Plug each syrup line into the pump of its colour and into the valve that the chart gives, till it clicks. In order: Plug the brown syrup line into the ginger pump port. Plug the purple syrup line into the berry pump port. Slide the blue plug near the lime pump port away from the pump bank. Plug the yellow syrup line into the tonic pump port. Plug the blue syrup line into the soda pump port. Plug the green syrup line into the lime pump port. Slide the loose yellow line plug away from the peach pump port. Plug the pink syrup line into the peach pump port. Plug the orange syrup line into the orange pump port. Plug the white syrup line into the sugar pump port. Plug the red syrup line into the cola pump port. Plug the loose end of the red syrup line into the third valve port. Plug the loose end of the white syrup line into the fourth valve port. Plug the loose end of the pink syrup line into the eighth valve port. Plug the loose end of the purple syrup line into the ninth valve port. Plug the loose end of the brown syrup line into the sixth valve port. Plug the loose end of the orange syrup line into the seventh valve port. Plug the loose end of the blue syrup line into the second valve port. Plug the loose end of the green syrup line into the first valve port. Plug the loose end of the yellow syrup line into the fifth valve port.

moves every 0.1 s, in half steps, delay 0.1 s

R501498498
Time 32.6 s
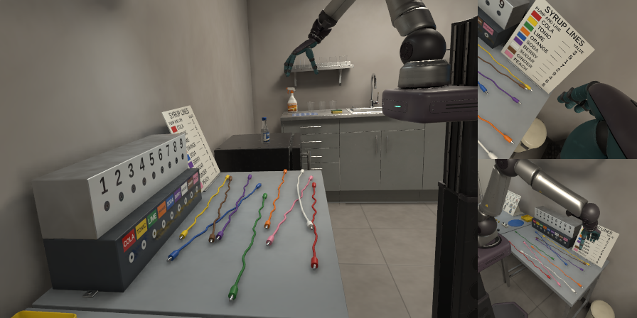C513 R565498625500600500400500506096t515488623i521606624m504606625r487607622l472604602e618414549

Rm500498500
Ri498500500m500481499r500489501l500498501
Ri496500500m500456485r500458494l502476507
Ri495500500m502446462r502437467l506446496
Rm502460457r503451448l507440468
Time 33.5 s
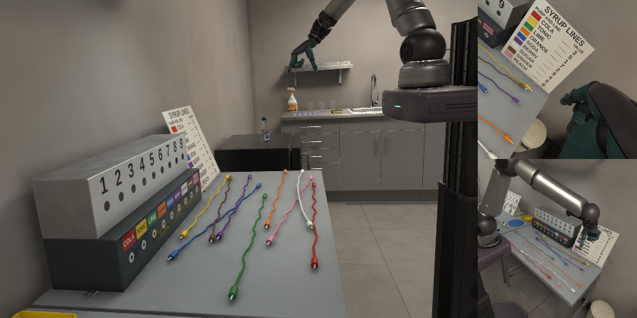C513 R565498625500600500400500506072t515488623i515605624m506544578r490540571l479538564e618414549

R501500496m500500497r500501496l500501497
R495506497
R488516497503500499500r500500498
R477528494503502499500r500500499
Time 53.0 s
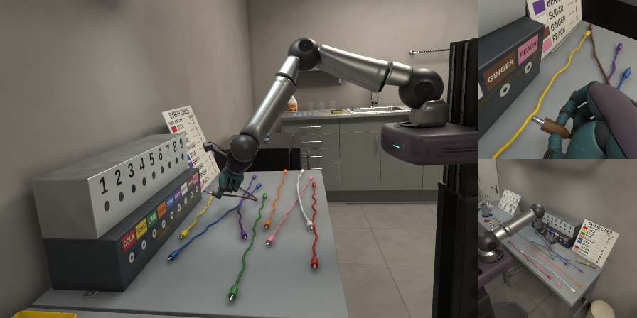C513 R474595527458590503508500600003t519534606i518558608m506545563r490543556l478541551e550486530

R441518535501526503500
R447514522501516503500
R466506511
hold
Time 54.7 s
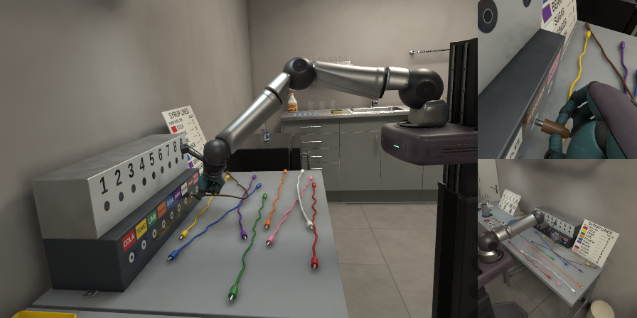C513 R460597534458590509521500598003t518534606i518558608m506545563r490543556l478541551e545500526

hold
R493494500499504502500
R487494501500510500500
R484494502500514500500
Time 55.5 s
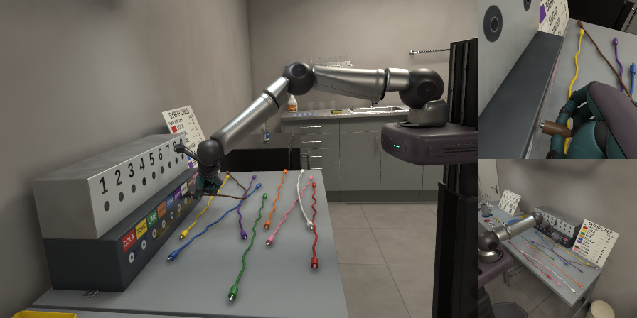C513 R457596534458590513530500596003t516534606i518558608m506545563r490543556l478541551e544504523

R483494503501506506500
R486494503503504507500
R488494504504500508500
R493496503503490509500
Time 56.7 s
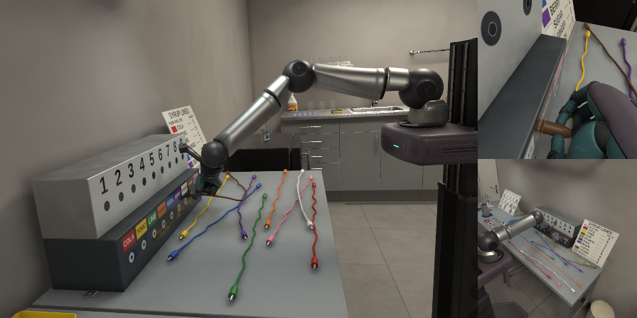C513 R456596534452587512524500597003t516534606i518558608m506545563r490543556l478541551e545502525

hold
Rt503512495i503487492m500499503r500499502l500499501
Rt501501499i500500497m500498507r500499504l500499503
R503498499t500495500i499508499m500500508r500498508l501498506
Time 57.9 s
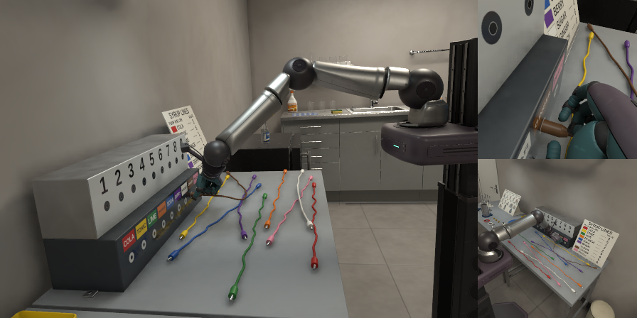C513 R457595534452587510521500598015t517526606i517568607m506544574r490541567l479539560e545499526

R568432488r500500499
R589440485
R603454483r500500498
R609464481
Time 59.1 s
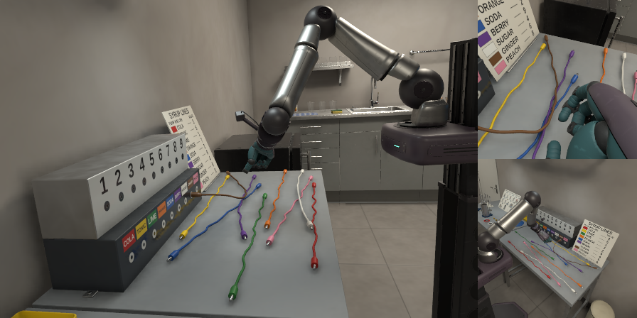C513 R500574526451587510521500598015t517526606i517568607m506543574r490540566l479539560e564464531

hold
B503502500
B512509500
B523519500
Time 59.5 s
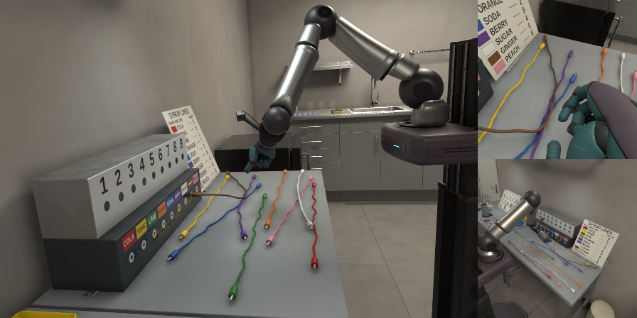C513 R500574526451587510521500598015t517526606i517568607m506543574r490540566l479539560e563464531

R498502496 B534527500
B541532500
B545535500
B543534500
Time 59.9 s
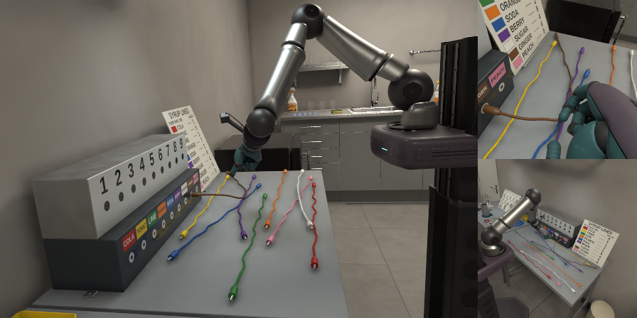C513 R486574516451587510521500598015t517526606i517568607m506543574r490540566l479539560e549464521

B538529500
B529522500
B517514499
hold
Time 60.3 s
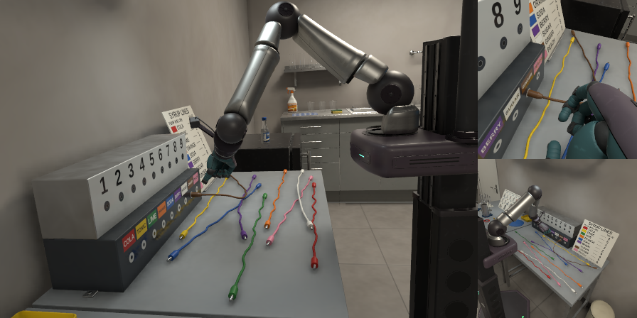C513 R468574504452587511521500598015t517526606i517568607m506543574r490540566l479539560e532463509

hold
hold
hold
hold
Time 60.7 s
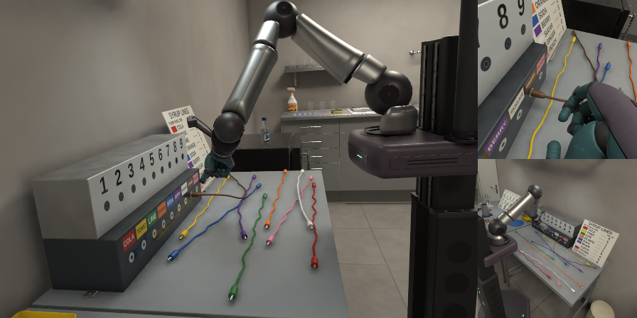C513 R468574504451587510521500598015t517526606i517568607m506543574r490540566l479539560e531463508

hold
hold
hold
R507500497501492498500
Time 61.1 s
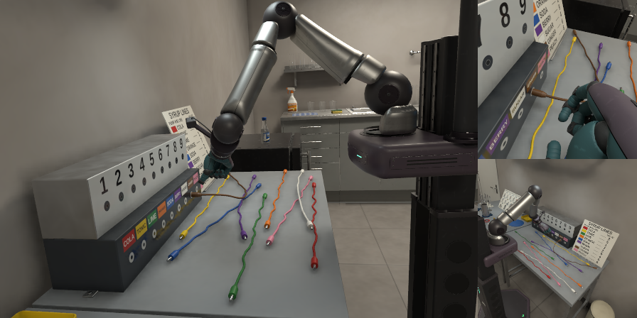C513 R467574503452587510521500598015t517526606i517568607m506543574r490540566l479539560e531464508

R513502492501482498500
R519502486502470497500
R524502482502462497500
R526504479503460495500
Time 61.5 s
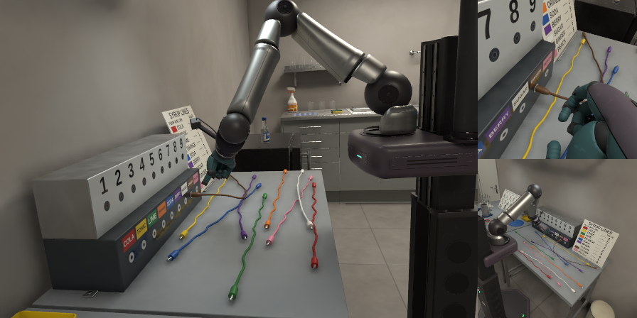C513 R469575501452588505509499600015t517526606i517568607m506543574r490540566l479539560e532462508

R526504479503458495500
R526504479503458495500
R526504479503458495500
R527504477503458495500
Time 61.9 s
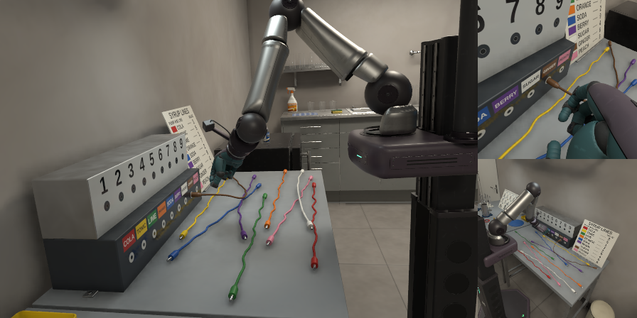C513 R474575497455589495482497598015t517526606i517568607m506543574r490540566l479539560e535459508

R526504476503458495500
R524504478503458495500
R524504478502458497500
R524504478502458497500
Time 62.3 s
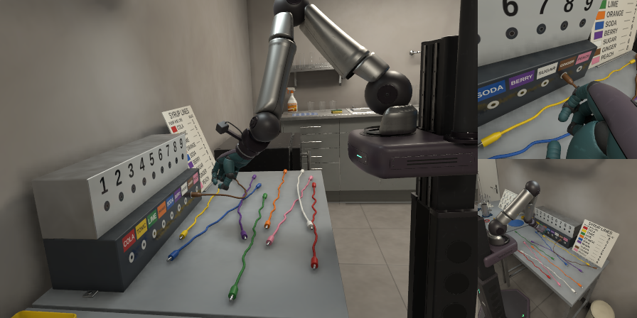C513 R478577492460591486457495590015t517526606i517568607m506543574r490540566l479539560e538456509

R526502479503458495500e517494521
R524504478503458495500e517494521
R524506478503458495500e516496523
R524508478503458495500
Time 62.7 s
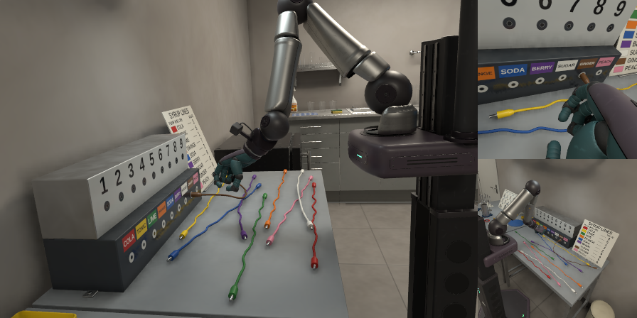C513 R483578488468592478434495575015t517526606i517568607m506543574r490540566l479539560e542454512

R524508478503458495500
R523510477502458497500
R523512477502458497500
R523516477503458495500
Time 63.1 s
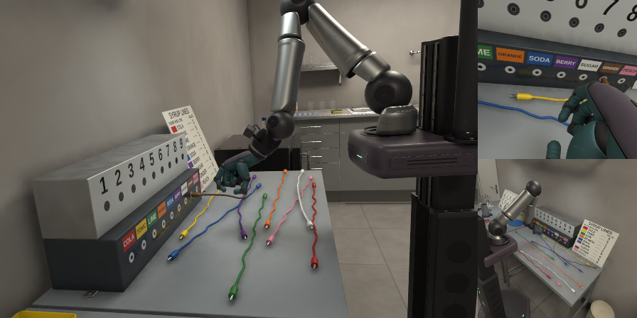C513 R487580483477594473417496555015t517526606i517568607m506543574r490540566l479539560e544454516

R522518478503458495500
R521520480503458495500
R521524480502458497500
R521532480502458497500
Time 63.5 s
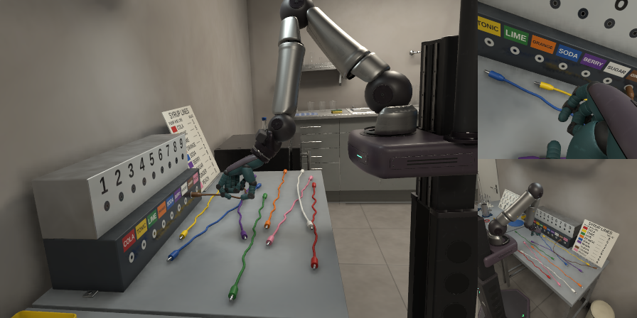C513 R491583479488595471405498531015t517526606i517568607m506543574r490540566l479539560e544456521

R519540479502458497500
R517556482504458498500
R513568487504462498500
R507570493504470498500
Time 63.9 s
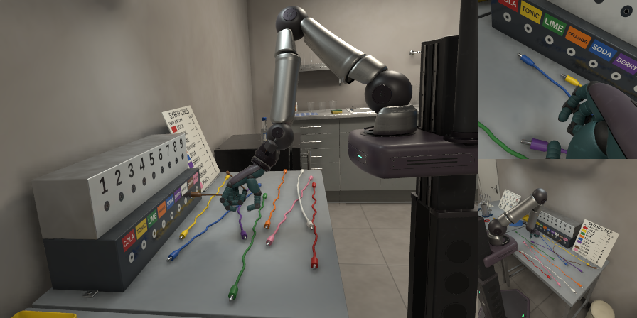C513 R495592475498596471400499504015t517526606i517568607m506543574r490540566l479539560e542464527

R504562498503480499500
R503538499502488501500
hold
R502502501
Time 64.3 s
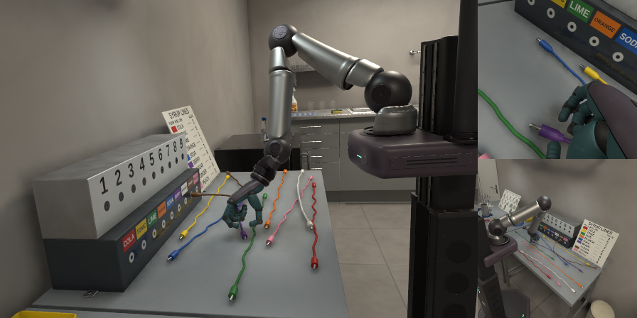C513 R495602475502596473400500492015t517526606i517568607m506543574r490540566l479539560e536475533

hold
hold
R497512498498496499500
R495524497498494499500
R495530497500494500500
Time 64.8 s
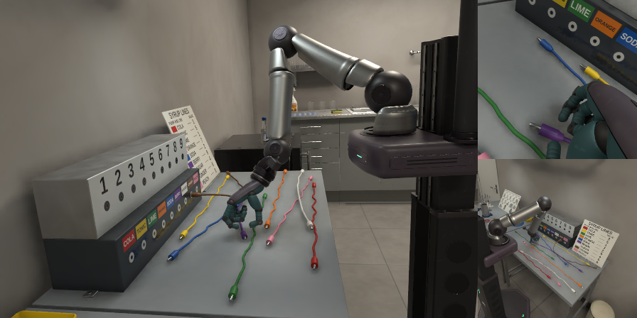C513 R495602475502596472400500491015t517526606i517568607m506543574r490540566l479539560e536476533

R498528499
R501518498e493522507
R503508499
Rt500501500
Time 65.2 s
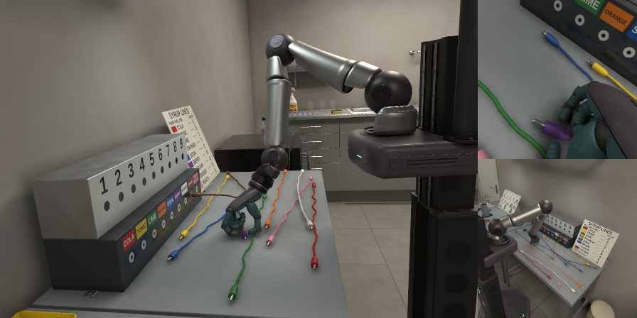C513 R494608474503596472401500488015t517526606i517568607m506543574r490540566l479539560e534482535

Rt500505500i500495500
R503502499500500500500
Ri500495500
Ri500495500
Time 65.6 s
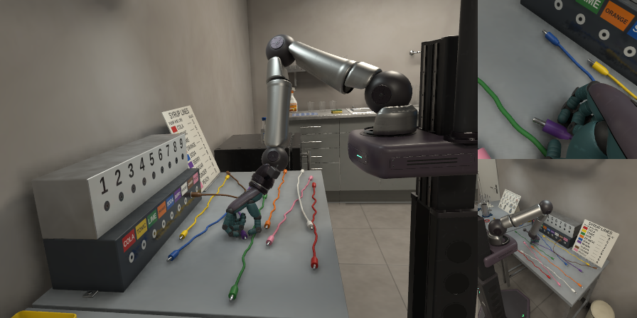C513 R494608474503596473401500488011t517528606i518564608m506543574r490540566l479539560e534482535

Rt500498500i501495500
Ri501495500
R500500500i501495500
Ri500495500
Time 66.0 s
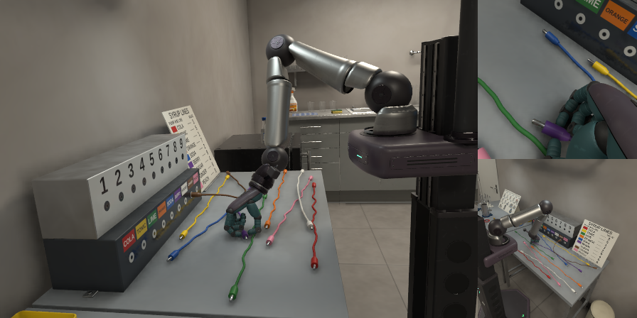C513 R494608475503596473401500488009t518527606i519559608m506543574r490540566l479539560e534482535

Ri500495500
Rt499500501i500499500
Rt500508498i501493496m500500498r500501498l500500499
Rt501515495i503487491m500500497r500500497l501500497
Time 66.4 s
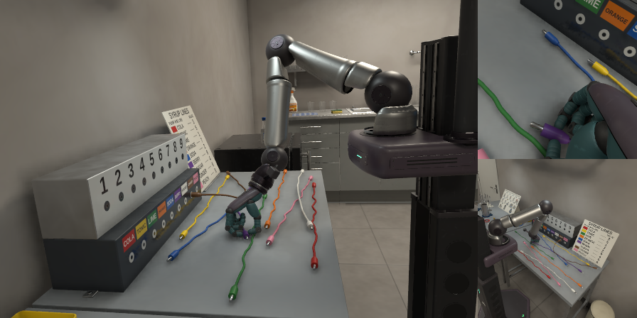C513 R494608475503596473401500488008t518527606i519555608m506543574r490540566l479539560e534482535

R501496498t502519491i504483488m500500497r500500497
R501476498t501518491i504482488m500500497r500500497l501501497
R499454497t501518490i504481487m500500497r500500497
R503442499m500500497r500500497l500500498
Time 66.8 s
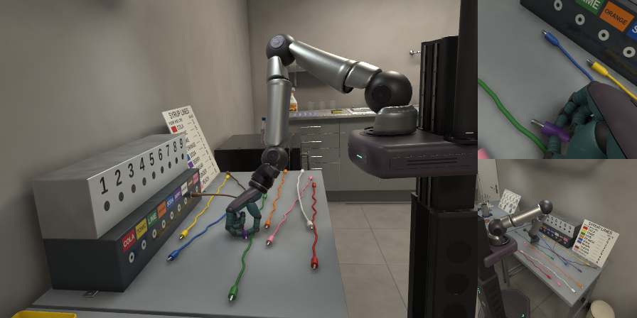C513 R494607474503596473401500488003t518532607i519555609m506544571r490540563l479540556e534481535

R503444499i504480486m500500497r500500497l500500498
R504464501
Rm500500497r500501497l500501498
hold
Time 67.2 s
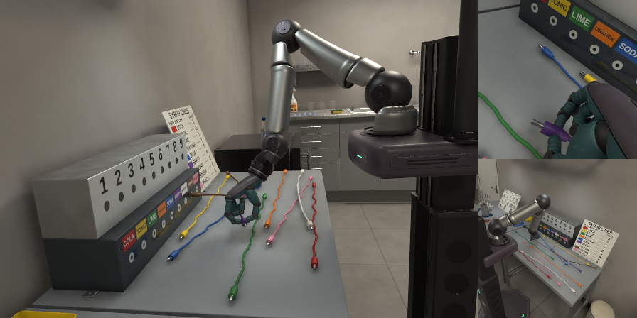C513 R494597474503596473401500489003t518532607i519556609m507544567r490540559l479540554e539471532

Rm500500497l500501498
hold
R502496501m500501498r500501499
R497492505500508500500
R493484510497518501500
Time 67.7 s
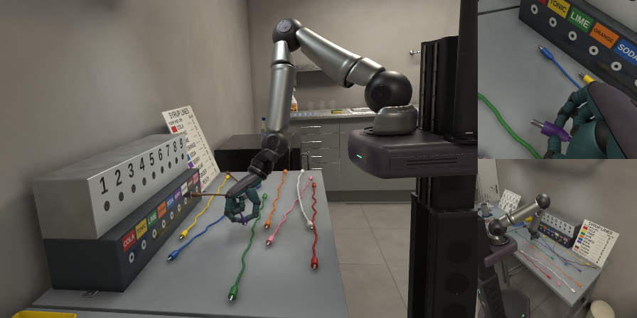C513 R494597474503596473401500488003t518532607i519556609m507544563r490541557l478541551e539471533

R490478515497530501500r499502499
R488474518497538501500
R487474520497542501500
R484476520496544502500
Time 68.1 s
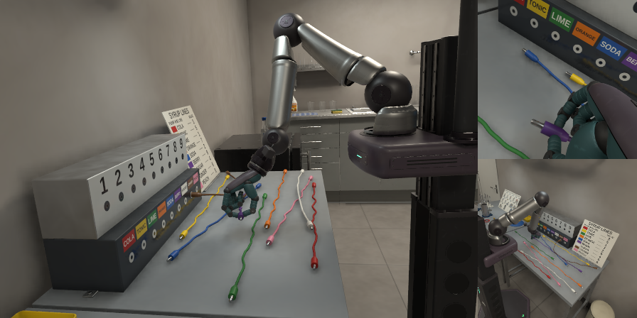C513 R492593477499596471400500504003t518532607i519556609m507545563r490543556l478541551e540467529

R486480522496544502500
R484484523498544503500
R484486523499542502500e490488472
R484490520499542502500e488492475
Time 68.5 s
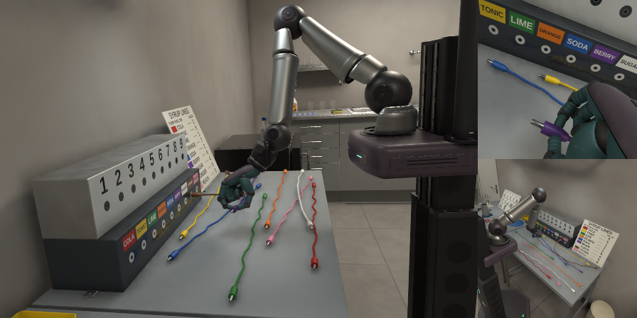C513 R489590481489595470405499532003t518532607i519556609m507545563r489543556l478542551e540463523

R484492520498542503500e486498474
R484496520498544503500e485500473
R486498522498544503500
R486500522498544503500
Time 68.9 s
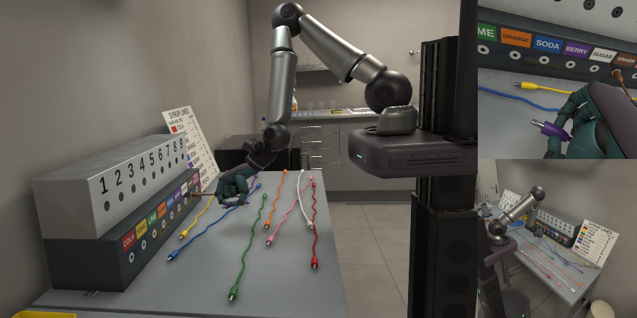C513 R485588485480594473417499556003t518532607i519556609m507545563r489543556l478542551e537462519

R486502522498544503500
R484504520498542503500
R484506520498542503500
R484506520498542503500
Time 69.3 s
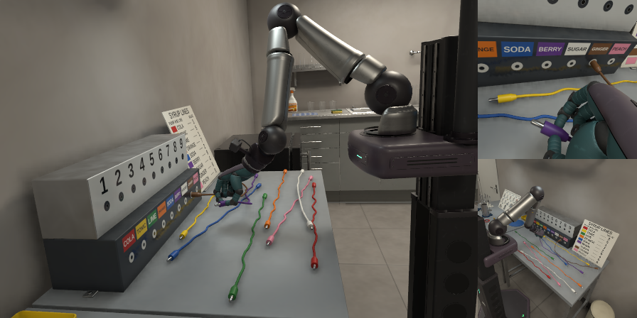C513 R481589489471593478436498577003t518532607i519556609m507545563r489543556l478542551e534464515

R483508522499544504500
R482510519499544504500
R482510519498544503500
R481510518498544503500
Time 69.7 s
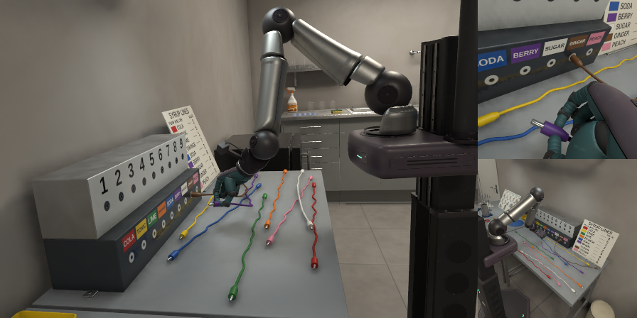C513 R478590493464592486459498591003t518532607i519556609m507545563r489543556l478542551e530467512

R478510522498542503500e476530493
R476512522499542504500e474534495
R470512523499544504500e476536496
R464514522499544502500
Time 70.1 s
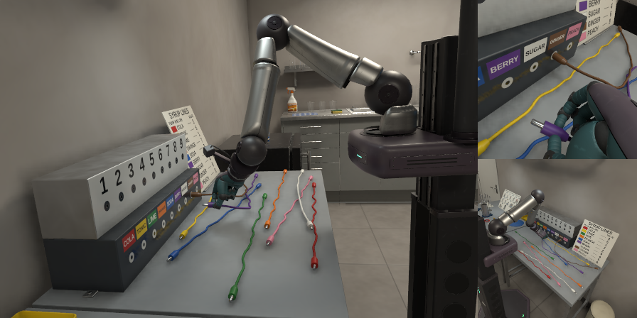C513 R473592497459591495485499599003t518532607i519556609m507545563r489543556l478542551e525472510

R452514521499542502500
R444516523498536503500
R441516520499526504500
R446512516501516503500
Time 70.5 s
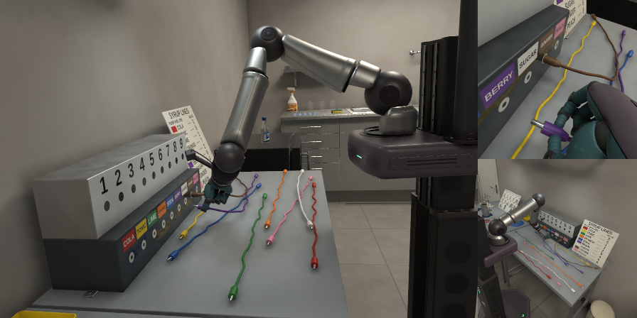C513 R465595501457590505511500599003t518532607i519556609m507545563r489543556l478542551e521479509

R466506508
R485502504
hold
hold
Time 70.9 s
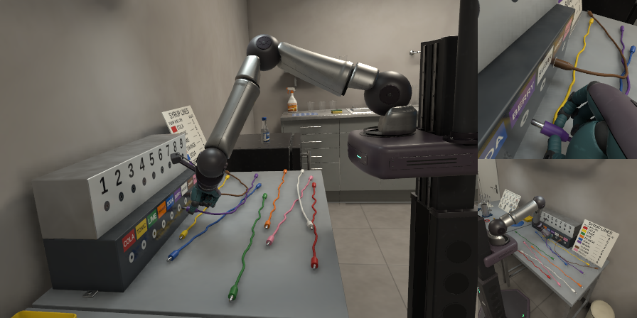C513 R457597503457590508518500598003t518532607i519556609m507545563r489543556l478542551e518484508

hold
R493498503
R487498506
R487498506
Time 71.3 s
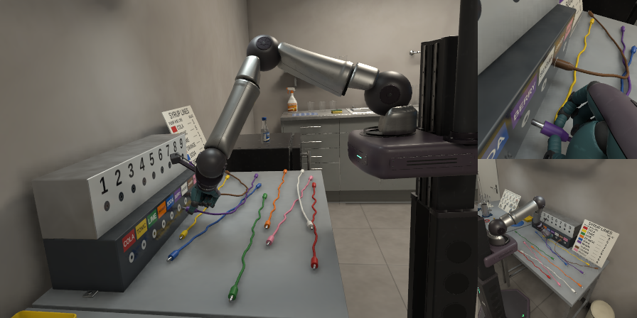C513 R456597503457590508518500598003t518532607i519556609m507545563r489543556l478542551e518484508

R491496503
R494494501500502500500
R496490499
R496488499500504500500
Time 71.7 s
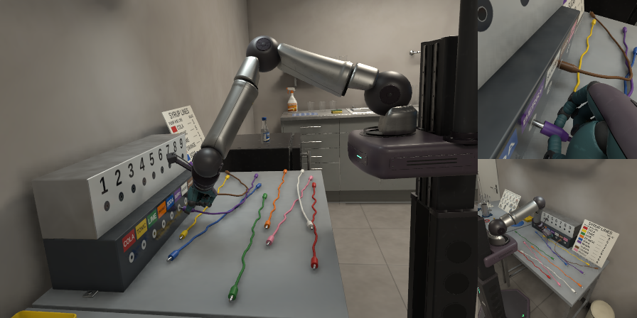C513 R454597504457590509519500598003t518532607i519556609m507545563r489543556l478542551e518485508

R494488501499506502500
R496490499
hold
hold
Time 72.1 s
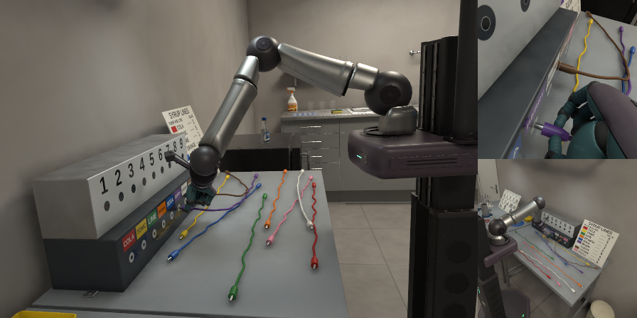C513 R454596504457590509521500598003t517532607i519556610m507545563r489543556l478542551e518485508

hold
R497494501
R492494502500506500500
R489494502500512500500
R484494502499514502500
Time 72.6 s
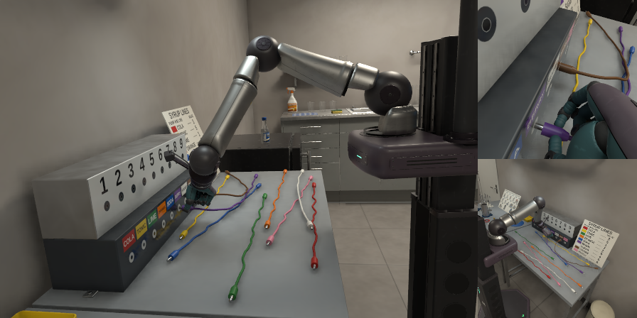C513 R454596504458590510523500597003t517532607i519556610m507545563r489543556l478542551e518485508

R484496502501514503500
R482496505501512506500
R479496505501512506500
R478496507501510506500
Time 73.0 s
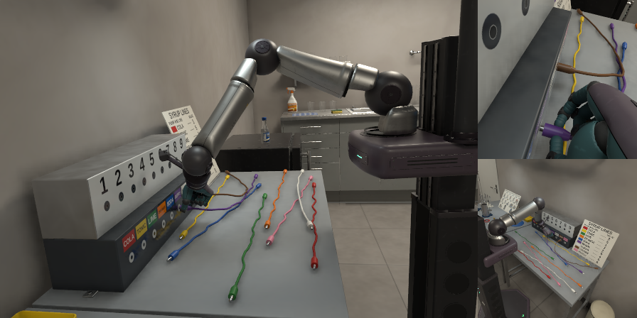C513 R452595504458590513531500595003t515533607i519556610m507545563r489543556l478542551e516488506

R481496507501506506500t506517489
R485496504503504507500t505517489
R487498506503500507500
R492498504503490507500
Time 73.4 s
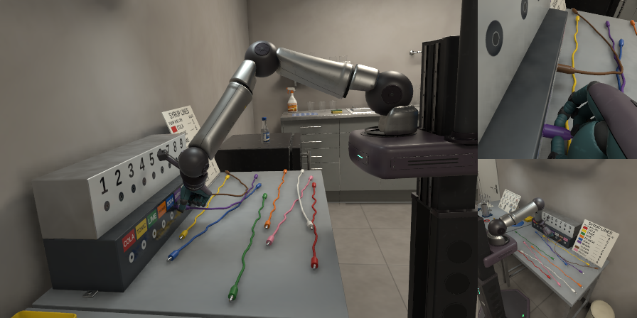C513 R450595504456589516535500594003t514533607i519557610m507545563r489543556l478542551e516489505

R499498504501480506500
R501498503501482506500
hold
R498498503
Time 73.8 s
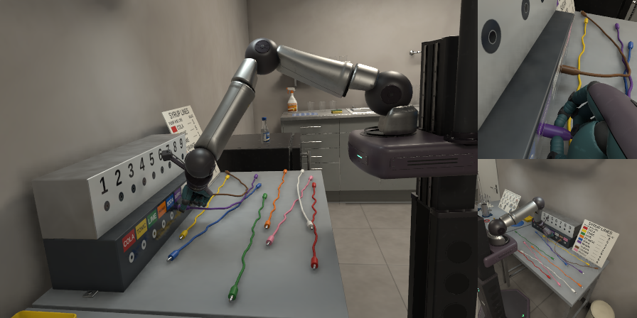C513 R450595504452587513527500596003t515533607i519557610m507545563r489543556l478542551e517487506

hold
hold
R502498501500496500500
R504500501500492500500
hold
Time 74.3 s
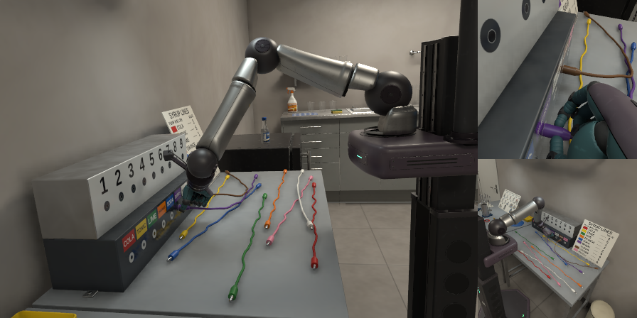C513 R451595504452587512525500597003t516533607i519556610m507545563r489543556l478542551e517486506

Rt502513492i503483490
R503498499t500505497i501494497
Rt499499500i500501500
Rt499496501i500503500
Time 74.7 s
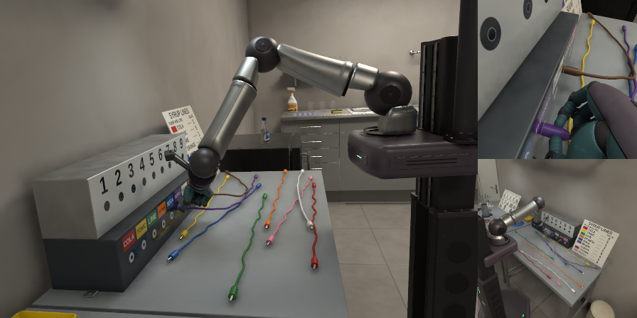C513 R451595504451587511523500597004t517532608i519557610m507545563r489543556l478542551e517485506

Rt499494501i499504499
Rt499490500i498512498m500499505r500498504l500499502
Rt501495499i499511497m500498507r500499504l501498505
Rt501500498i499506499m500499508r500498507l500499504
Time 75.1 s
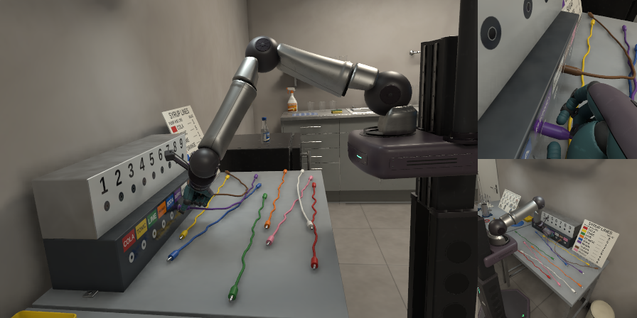C513 R451595504451587511522500597017t516524608i517566609m507544566r490542558l478541553e517485506

R504494501i500499500m500500506r500500504
R513474499500502500500t501502499m500501504r500501503l500500502
R520452492500504500500t501505500i501495500r500499504l501499504
R516442462498504499500i501495500m500500501
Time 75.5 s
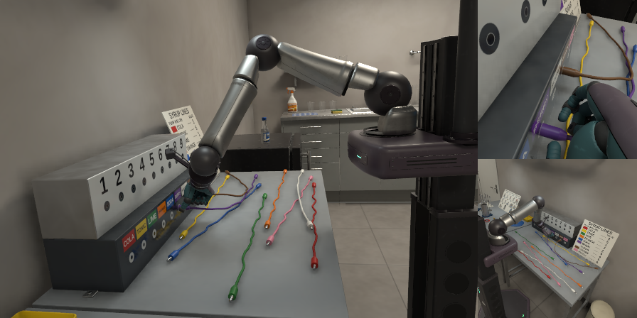C513 R452593504451587511523500597015t517526606i517568608m507544573r490542563l478540557e518484506

R506446427498502496500i500495500
R490462397499500494500i500495500
R480476383500498493500t500502500i501495500
R475486380500496493500t500502500i501495500
